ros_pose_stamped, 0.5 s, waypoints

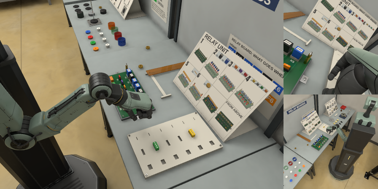R 253 441 84, 1 6 -100, 37 93 6, 12, tips 19 34 149, 21 78 150, 8 52 89, -13 48 79. Base. Camera 718 96 784, -56 43 -71, 61 79 -1
pose: {position: {x: 0.2533, y: 0.4407, z: 0.0838}, orientation: {x: 0.189, y: 0.982, z: 0.030, w: 0.000}}
gripper: {position: 0.0117}
thumb: {thumb_x: 0.0194, thumb_y: 0.0344, thumb_z: 0.1485}
index: {index_x: 0.0207, index_y: 0.0782, index_z: 0.1500}
middle: {middle_x: 0.0082, middle_y: 0.0522, middle_z: 0.0892}
ring: {ring_x: -0.0133, ring_y: 0.0481, ring_z: 0.0793}
base: {forward: 0.0000, left: 0.0000, turn_left: 0.000}

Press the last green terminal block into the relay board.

pose: {position: {x: 0.3622, y: 0.4283, z: 0.0665}, orientation: {x: 0.190, y: 0.981, z: 0.026, w: 0.004}}
gripper: {position: 0.0113}
thumb: {thumb_x: 0.0196, thumb_y: 0.0343, thumb_z: 0.1485}
index: {index_x: 0.0206, index_y: 0.0783, index_z: 0.1496}
middle: {middle_x: 0.0077, middle_y: 0.0522, middle_z: 0.0888}
ring: {ring_x: -0.0133, ring_y: 0.0481, ring_z: 0.0794}
base: {forward: 0.0000, left: -0.0001, turn_left: 0.000}
